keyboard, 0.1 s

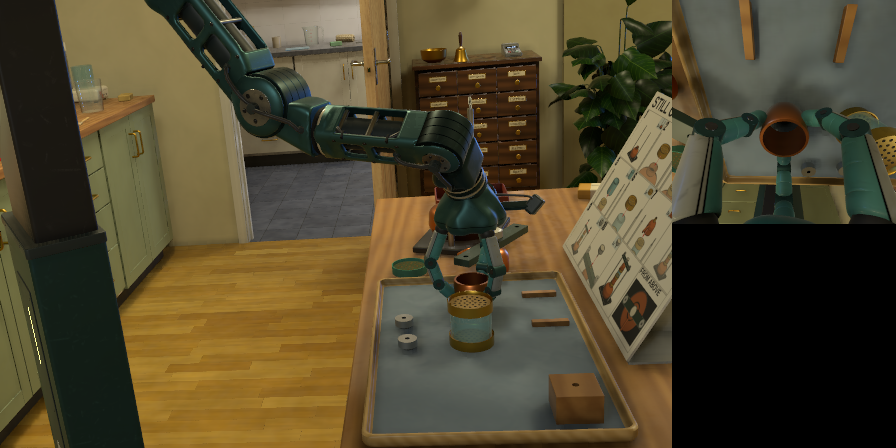R 160 443 1037, 0 100 0, -55 0 -83, 47, tips 0 -31 152, 28 16 152, -28 16 152. Base. Camera 484, -3 30 95, 100 9 0

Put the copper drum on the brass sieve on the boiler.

> a1 r5 s1 x15
